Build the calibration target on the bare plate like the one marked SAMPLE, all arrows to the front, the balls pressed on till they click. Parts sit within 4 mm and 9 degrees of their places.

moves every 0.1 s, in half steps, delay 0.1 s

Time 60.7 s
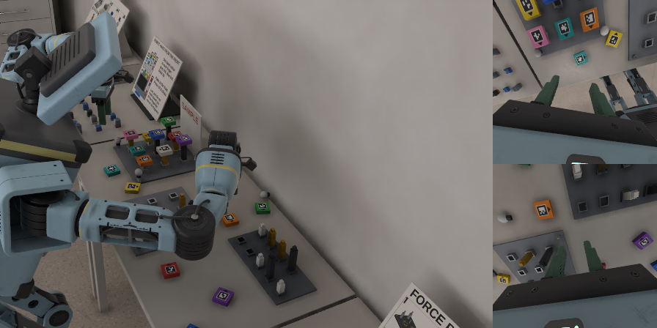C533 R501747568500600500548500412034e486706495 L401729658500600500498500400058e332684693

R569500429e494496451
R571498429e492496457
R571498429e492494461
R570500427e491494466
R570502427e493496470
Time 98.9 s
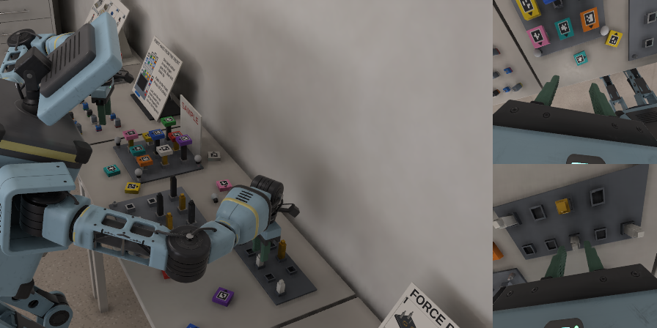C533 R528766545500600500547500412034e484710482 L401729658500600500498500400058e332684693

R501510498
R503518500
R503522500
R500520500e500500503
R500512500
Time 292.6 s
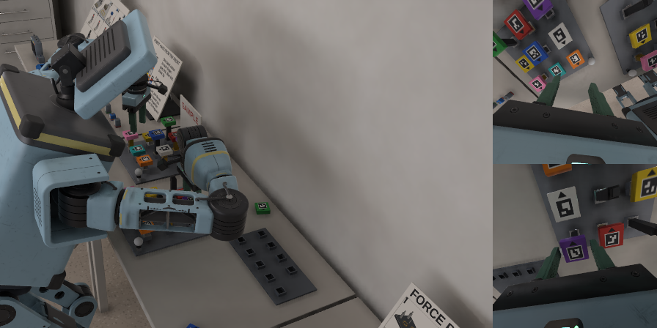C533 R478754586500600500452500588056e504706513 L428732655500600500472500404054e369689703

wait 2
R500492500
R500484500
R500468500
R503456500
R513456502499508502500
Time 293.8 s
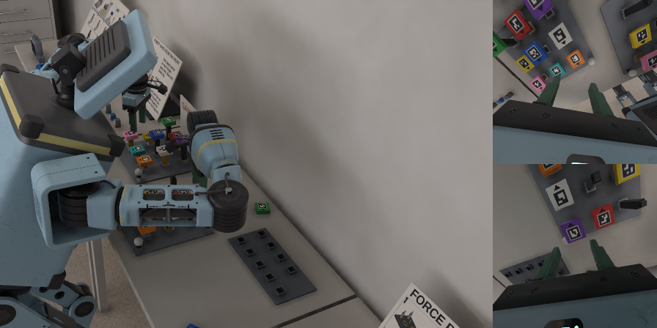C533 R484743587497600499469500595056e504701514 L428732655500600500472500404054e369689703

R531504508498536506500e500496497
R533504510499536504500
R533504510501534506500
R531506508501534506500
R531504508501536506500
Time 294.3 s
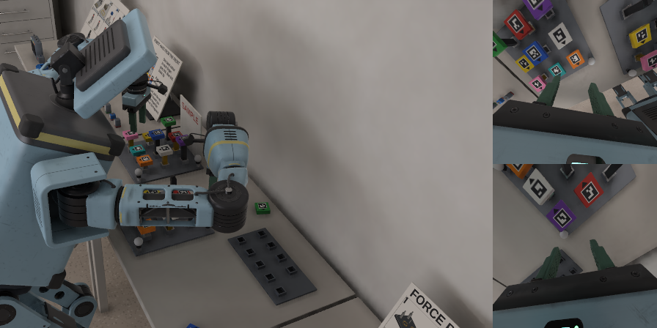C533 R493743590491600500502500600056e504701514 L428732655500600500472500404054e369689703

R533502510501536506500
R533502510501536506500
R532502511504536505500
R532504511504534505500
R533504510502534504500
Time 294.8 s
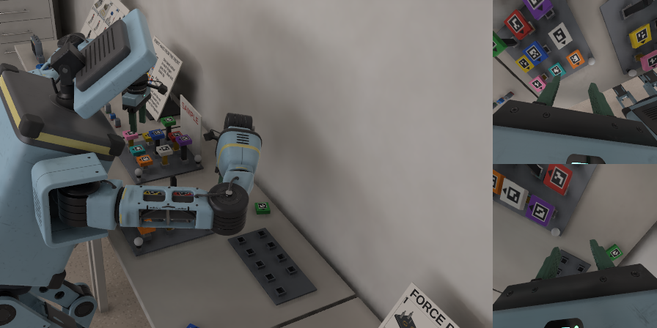C533 R502744592486599505536500593056e504703513 L428732655500600500472500404054e369689703

R533502510504536505500
R533502510504536505500e500498497
R533504510504536505500e501496498
R533504512505534504500
R534504511505534504500
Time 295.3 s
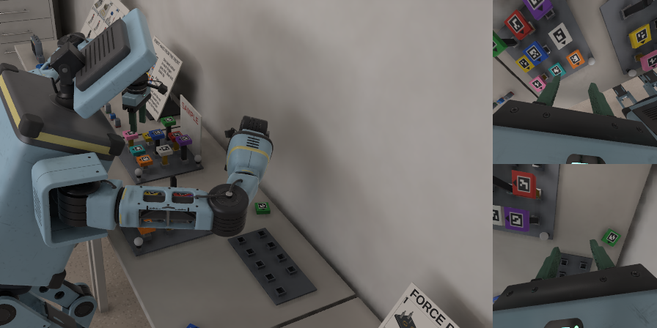C533 R511745595484598513565501576056e504703513 L428732655500600500472500404054e369689703

R534500511505536504500
R534504511505536504500
R535504514506536502500
R533506512506534502500
R533510512506534502500
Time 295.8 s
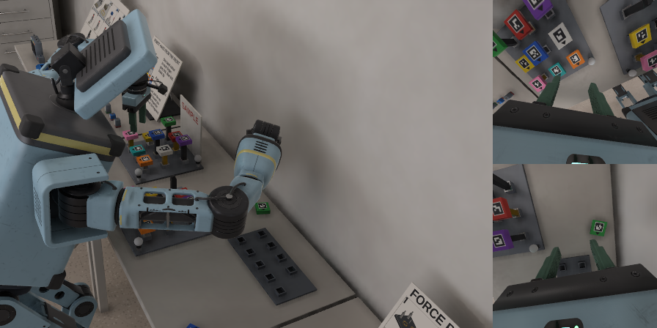C533 R520746598487596523587500549056e504705513 L428732655500600500472500404054e369689703

R532514514506536502500
R529516514504536501500
R528524516504528501500e500506507
R528534519504520501500
R523546522
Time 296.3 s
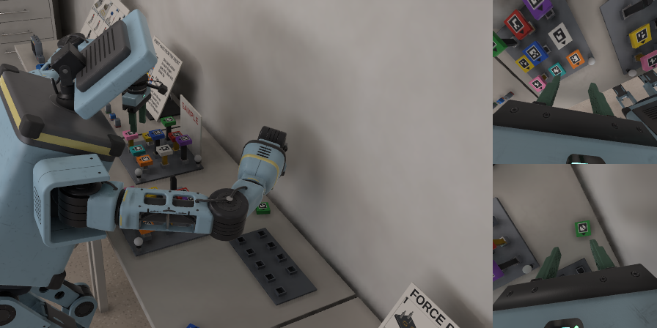C533 R530751603494595531598501518056e504708515 L428732655500600500472500404054e369689703

R513556522
R506554519
R500548517
R499532512
R500520507
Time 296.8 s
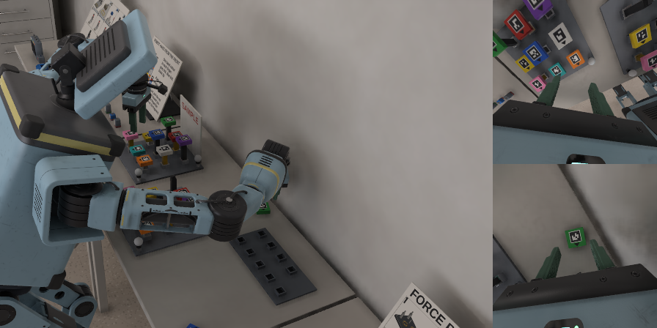C533 R532764608494595532599501516056e503713520 L428732655500600500472500404054e369689703

R500508503
hold
R500500500
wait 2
R502504501
R500510503500502500500
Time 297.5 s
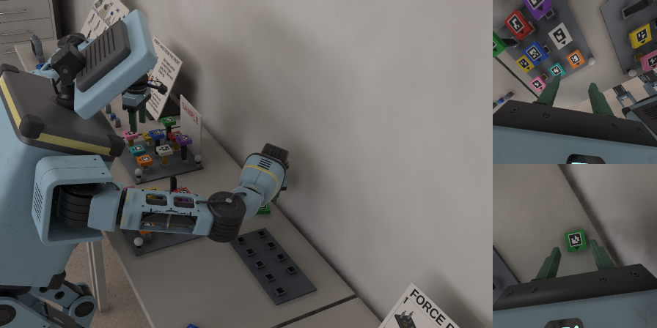C533 R532767609495595532599500516056e502715521 L428732655500600500472500404054e369689703

R501522506
R501530508
R500532510
R497530510498500499500
R500524507e497504508
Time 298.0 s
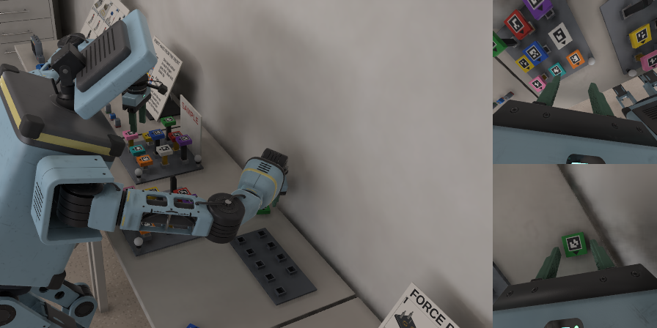C533 R532773611495595532599500515056e501717524 L428732655500600500472500404054e369689703

R499514504e499500504
R500506503e499500502
Re498500499
R500500500
R500498500500500500492
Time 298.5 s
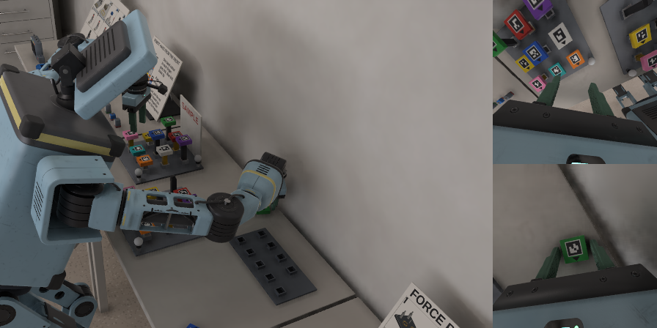C533 R532777612495595532599500515056e501718525 L428732655500600500472500404054e369689703

hold
hold
R500500500500500500492
hold
R500500500500500500492
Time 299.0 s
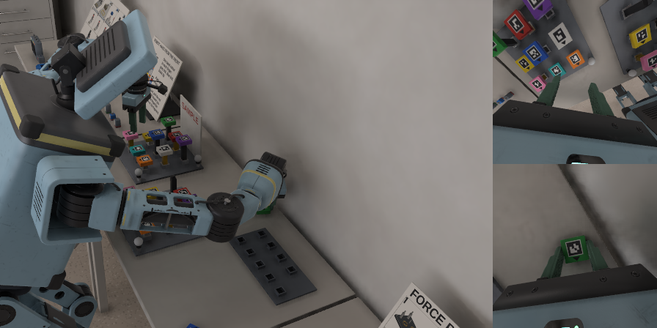C533 R532776612495595532599500515044e501718525 L428732655500600500472500404054e369689703

hold
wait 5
R500494497
R501486496
R503472490
R500458487
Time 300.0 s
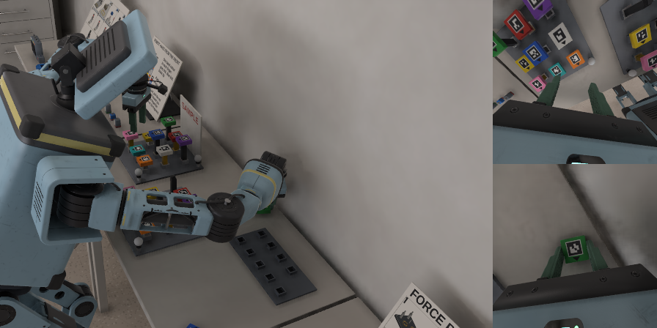C533 R532775611495595532599500515043e501718525 L428732655500600500472500404054e369689703

R495448486500502500500
R483444490500506500500
R467448498500516500500
R452452504500526500500
R443456509500532500500e504474485
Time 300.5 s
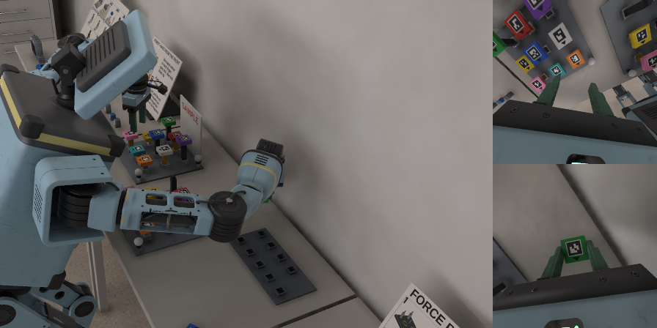C533 R529761609498595532600500508043e503712519 L428732655500600500472500404054e369689703

R438458513502536501500
R438460513500536503500
R436462512499534502500
R435460513500534500500
R433464512500534500500
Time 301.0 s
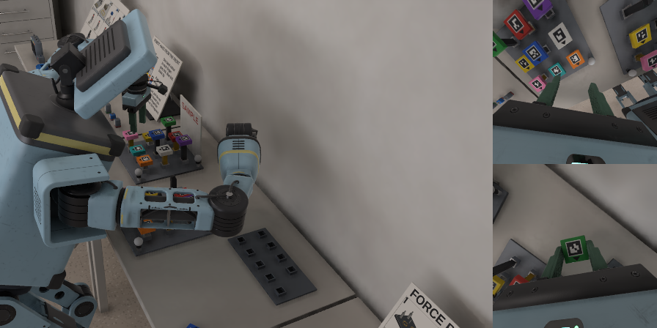C533 R512750612508595531597500476043e504706518 L428732655500600500472500404054e369689703

R433468512499534502500
R434472511499534502500
R434476511500532500500e496478535
R433484509502532501500e494480538
R434488508502532501500
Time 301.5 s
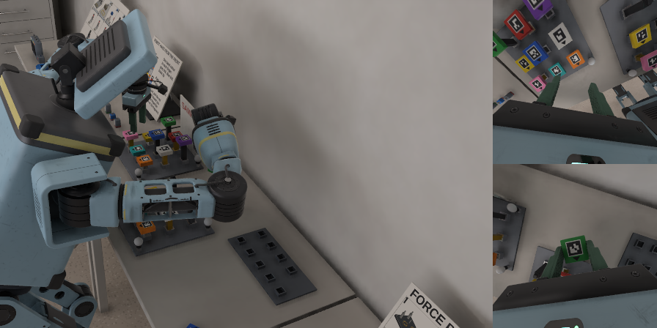C533 R493741615518595527585500447043e503701526 L428732655500600500472500404054e369689703

R435490506500530500500
R435496506499530502500
R436498505499530502500
R436498505500528500500
R439498504500528500500
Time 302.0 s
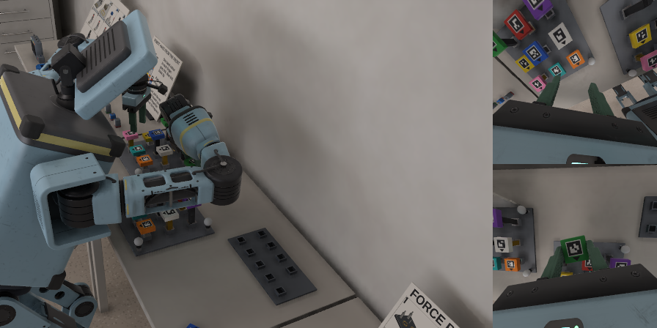C533 R475739616524595521565500424043e500698538 L428732655500600500472500404054e369689703

R449498504500524500500e482476541
R459498504500518500500e483462530
R472498501499512502500e488474519
R483500500499508502500
hold
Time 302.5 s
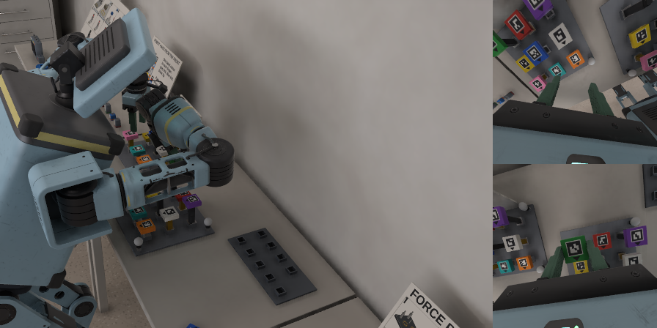C533 R462739617528595516549500413043e495692548 L428732655500600500472500404054e369689703

hold
R500500500
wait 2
R500504500
R500512500
R497524500
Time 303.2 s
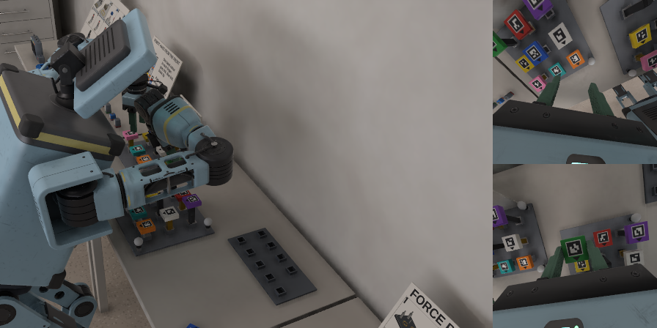C533 R462739617528595515548500412043e494693549 L428732655500600500472500404054e369689703

R497532500503500500500
R497536500
R500536500
R500526500
R500514500
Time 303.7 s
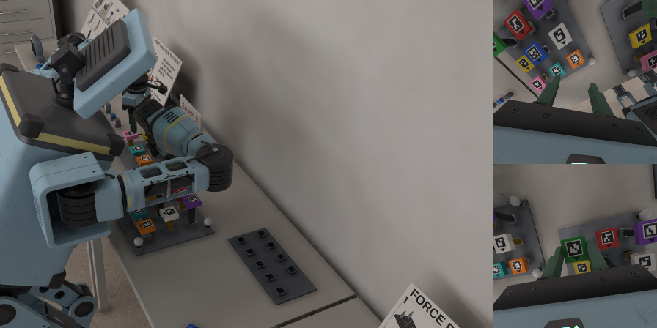C533 R461748617528595516548501412043e495698549 L428732655500600500472500404054e369689703

R500506500
R500502500
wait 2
R500502500
R501506498497498500500
R501506498
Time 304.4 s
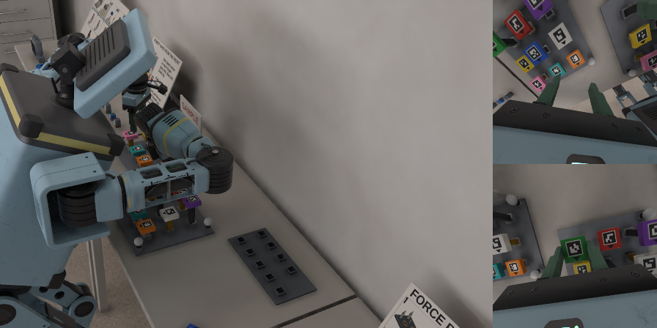C533 R461750617528595516548501412043e495699549 L428732655500600500472500404054e369689703

R500506500
R500506500
R500504500
R500504500
R500506500
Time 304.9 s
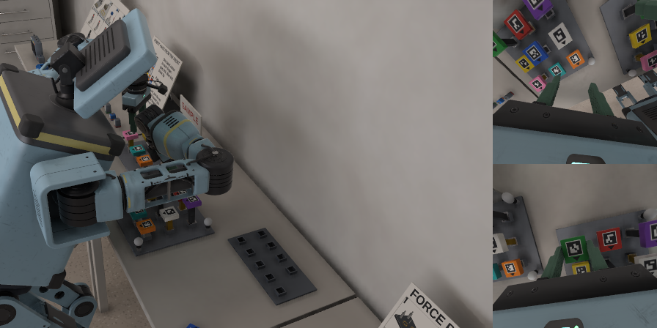C533 R461752617528595515548500413043e495700549 L428732655500600500472500404054e369689703

R500506500
R500504500
R500504500
R500504500
R500504500
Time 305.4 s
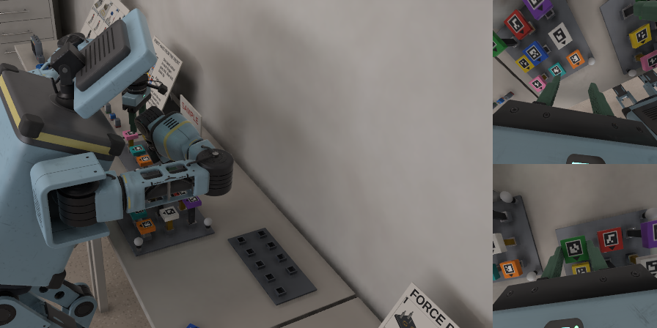C533 R461753617528595515548500413043e495701549 L428732655500600500472500404054e369689703

hold
R500502500
R500504500
hold
R500500500
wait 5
R500500500500500500515
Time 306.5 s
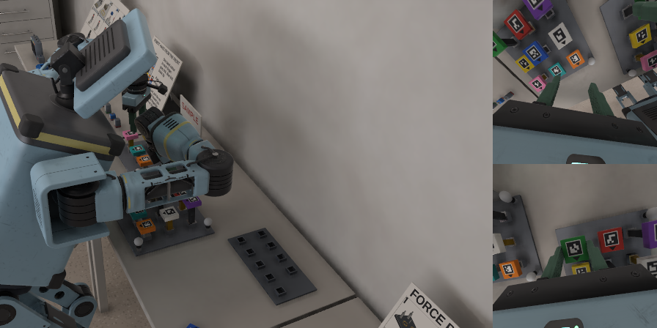C533 R461753617528595515548500413043e495701549 L428732655500600500472500404054e369689703

R500500500500500500513
hold
hold
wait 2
R500492500
R498484499
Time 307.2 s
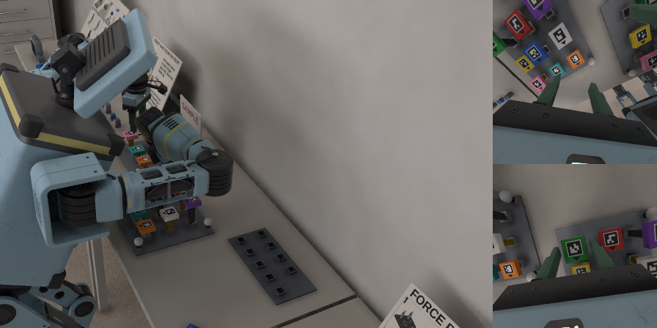C533 R461753617528595515548500413056e495701549 L428732655500600500472500404054e369689703

R498468499
R504454495
R514450475498498503500
R523458450496496505500
R533474427494494508500
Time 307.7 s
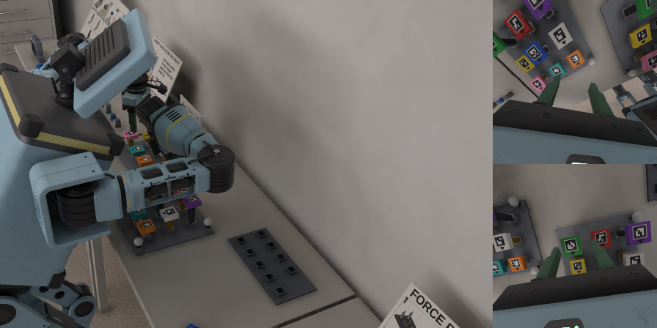C533 R463743613526595515549500413056e496697547 L428732655500600500472500404054e369689703

R539488414494490511500e532498404
R542496411493490512500
R541496408492490511500
R541496408492490511500
R541496408493490510500
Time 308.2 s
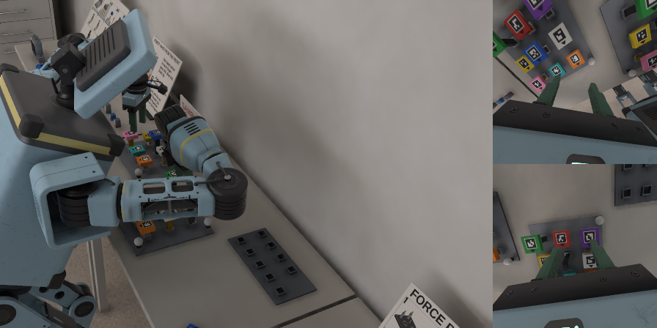C533 R475739587514598511558500418056e504697515 L428732655500600500472500404054e369689703

R541496408493490510500
R539496409490490510500e490498397
R538498406490490510500e481496398
R538498406490492510500e476500399
R534500405490492510500
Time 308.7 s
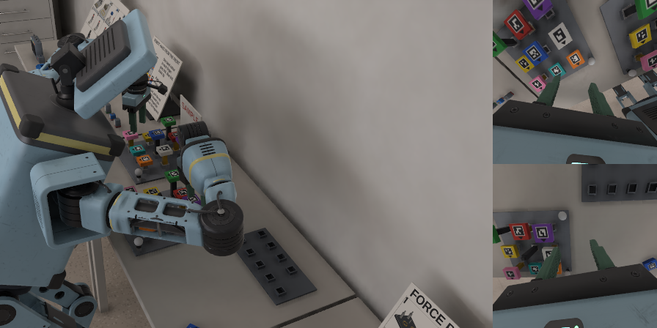C533 R485739564505600505565500424056e502698491 L428732655500600500472500404054e369689703

R531500406491490508504
R528502406494488505500
R524506405498488503497
R522506404500490500500
R519508402498490499500
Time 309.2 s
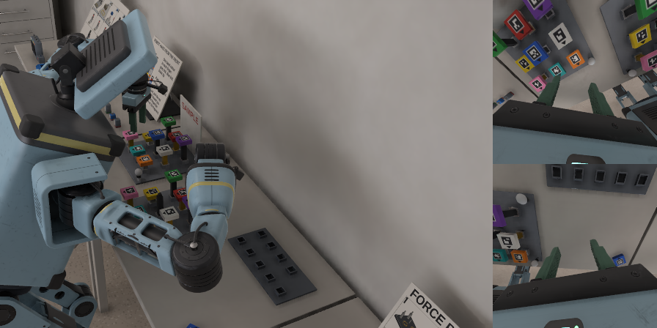C533 R493739538499600500572501431057e491699465 L428732655500600500472500404054e369689703

R515512401498488499500
R511514403500488500500
R505520406500488500500
R502526411498488499500
R495532416498490499500
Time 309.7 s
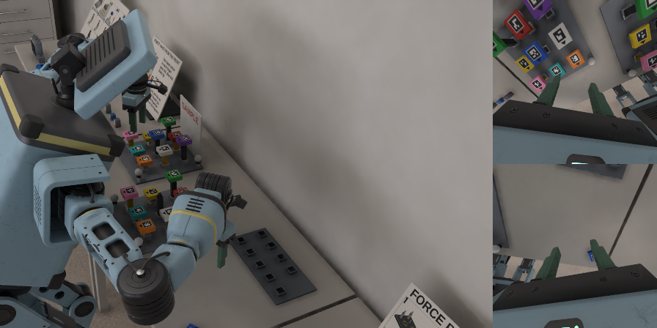C533 R496744511500600500580500439057e468698442 L428732655500600500472500404054e369689703

R491538423500490500500
R485544431500490500500e424492468
R481548438500492500500
R478550446500492500500
R474550451498492499500
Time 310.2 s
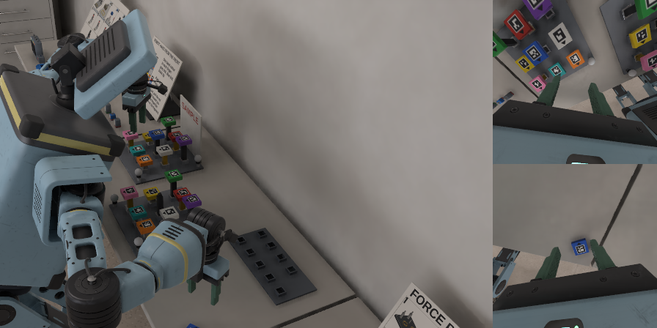C533 R492755491500600500585500447057e446695431 L428732655500600500472500404054e369689703

R477544458498492499500
R481536466500494500500
R487526478500496500500
R492514487
R498506493500498500500
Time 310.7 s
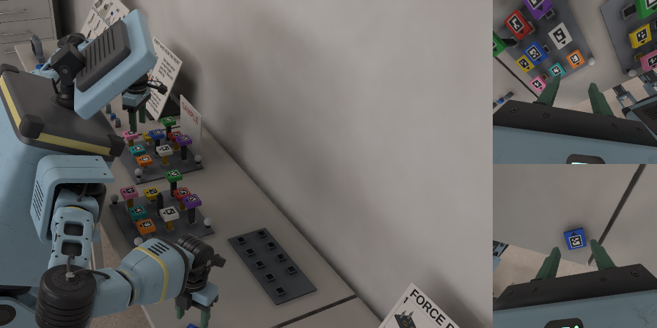C533 R487766482500600500588500452057e435692429 L428732655500600500472500404054e369689703

R500502497
hold
hold
R500504503e504508501
R500512503e507510500
R503524502
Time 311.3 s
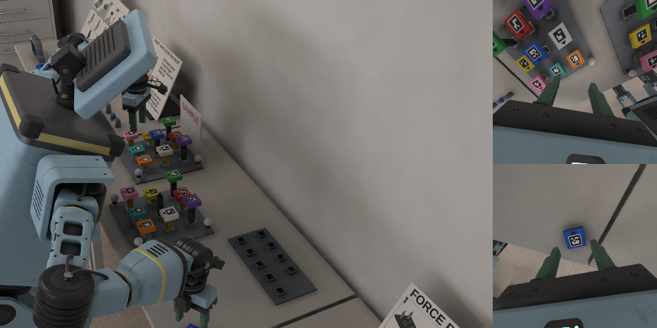C533 R487766482500600500588500453057e434692428 L428732655500600500472500404054e369689703

R503532502
R502536501499500502500
R502534501
R500526500
R498516499
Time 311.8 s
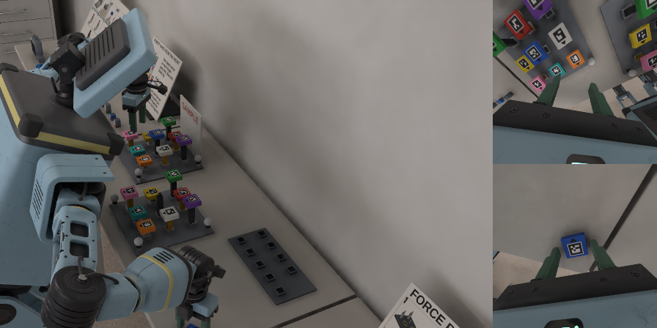C533 R487775482500600500588500453057e439693429 L428732655500600500472500404054e369689703

R500508500
hold
hold
R500500500500500500492
hold
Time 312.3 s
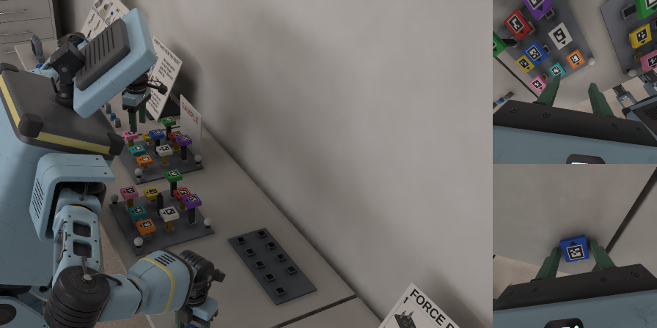C533 R487777482500600500588500453057e440693429 L428732655500600500472500404054e369689703

R500500500500500500492
hold
R500500500500500500492
hold
hold
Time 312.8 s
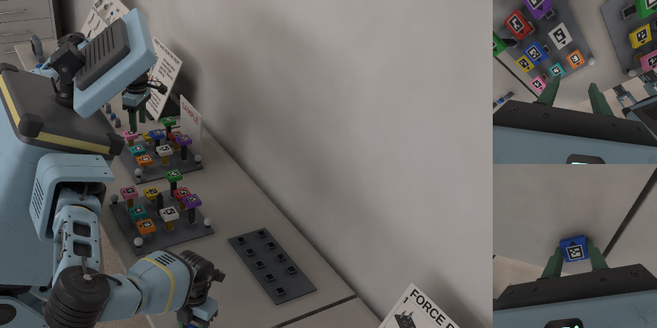C533 R487777482500600500588500453043e440693429 L428732655500600500472500404054e369689703

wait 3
R500492500
R500482500
R500468503
R501454506e485502496
R506450515500490500500e497506500
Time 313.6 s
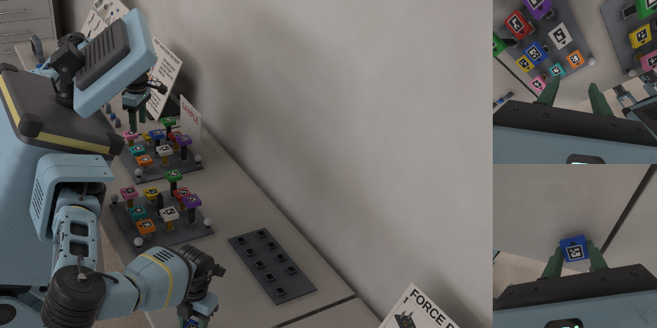C533 R487772483500600500588500453043e438692429 L428732655500600500472500404054e369689703

R512452527500480500500e518508503
R516456539500472500500
R521460546500466500500
R521466548499464502500
R522466551500464500500
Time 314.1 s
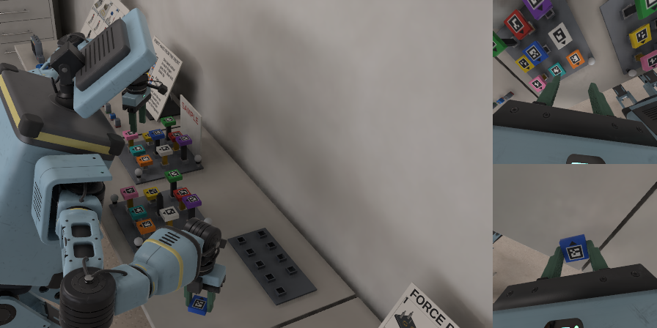C533 R491759492500600499597500475043e444694430 L428732655500600500472500404054e369689703

R517468553500462500500
R515468554500462500500
R509470554500464500500
R504470558500464500500
R500472560502464501500
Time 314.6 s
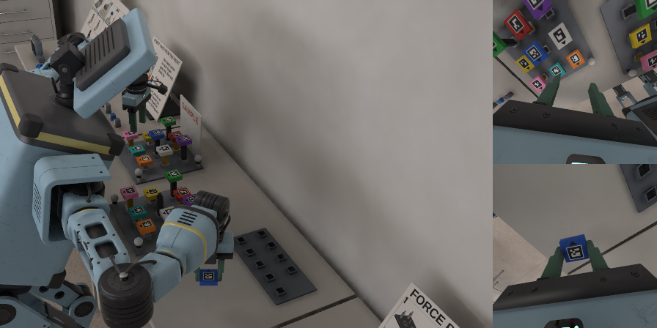C533 R495750507500600499599500510043e460697437 L428732655500600500472500404054e369689703

R495476559502464501500
R491480558500464500500
R488482559500464500500
R485482559500464500500
R485482559500464500500
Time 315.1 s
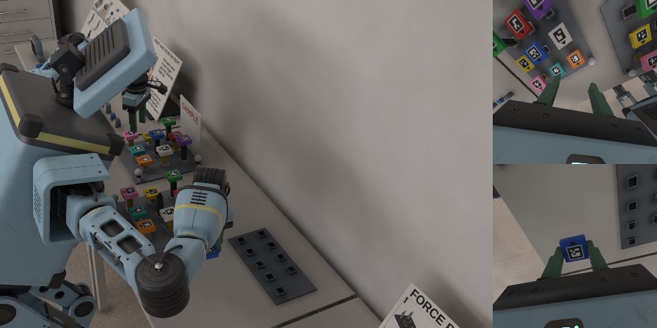C533 R493744523500600499590500544043e475699447 L428732655500600500472500404054e369689703

R484482561501464498500e549496552
R483482560500464500500e548492556
R481482561502464501500
R480484560502464501500
R478486559500464500500
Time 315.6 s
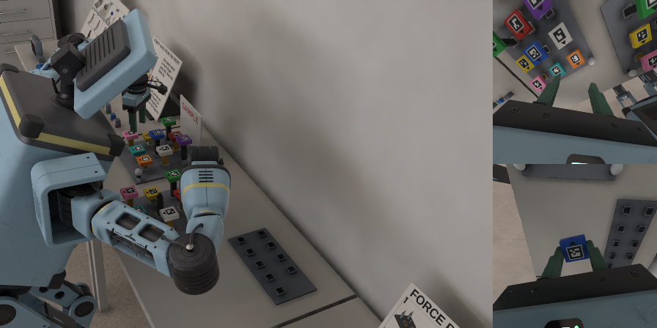C533 R488739540500600500570500572043e489699462 L428732655500600500472500404054e369689703

R477488558500464500500
R474490558500464500500
R471492558500464500500
R469494557502464501500e524492568
R466494555503462500500
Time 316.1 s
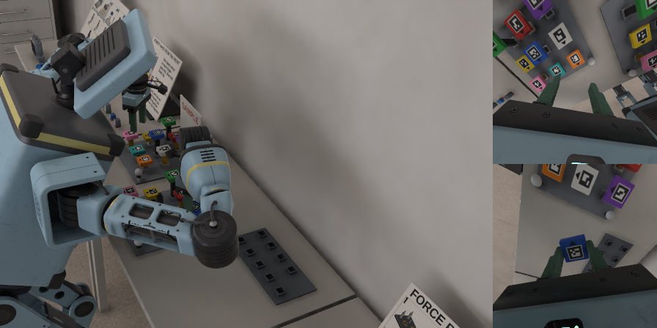C533 R481736556500600500541500591043e499698481 L428732655500600500472500404054e369689703

R465496554501464498500
R463498552500464500500
R463498552500464500500
R462498551500464500500
R460500550500464500500
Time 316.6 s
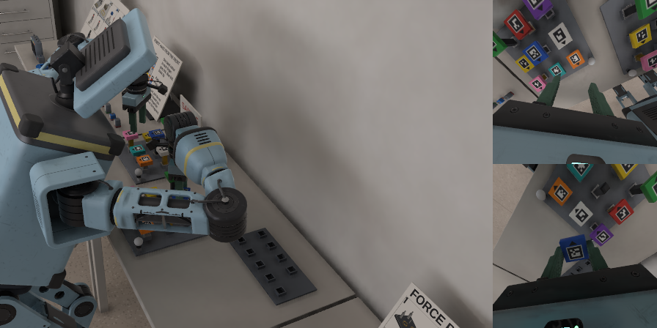C533 R471735571501600500507500600043e504697501 L428732655500600500472500404054e369689703

R460500550502464501500e501492568
R461500548502464501500e497472560
R461500548500464500500e493470562
R464498548500466500500e490482563
R466500545502468501500
